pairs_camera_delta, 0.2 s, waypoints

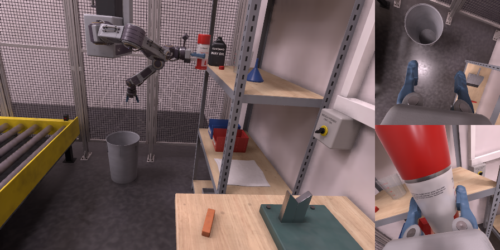R 80 -367 1182, 100 9 0, -3 39 -92, 69. L -442 -196 1807, -11 70 70, 99 4 11, 72. Base. Camera 1468, 8 -92 -39

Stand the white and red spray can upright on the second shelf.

R: position x=-1 y=+0 z=+0 rotation rx=+0.0 ry=-0.1 rz=+0.0 grip=-6 | L: position x=-1 y=+0 z=+0 rotation rx=+0.0 ry=+0.0 rz=+0.1 | base forward=-12 left=-2 turn_left=+5.1
